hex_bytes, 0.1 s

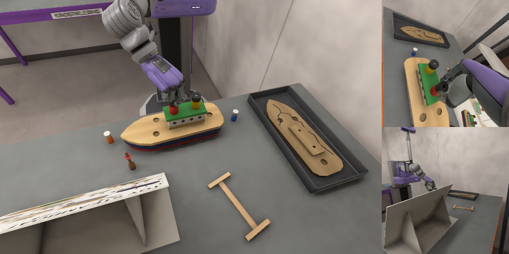R -47 400 421, 0 100 1, 86 1 -51, 22, tips 15 29 121, 24 66 123, 7 66 123, -8 29 64, -17 31 56. Base. Camera 574, 1 79 62, 100 -1 0

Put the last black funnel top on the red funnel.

8067F48007FA808A93EE4800800800800800800800800800800800800800800800800800800
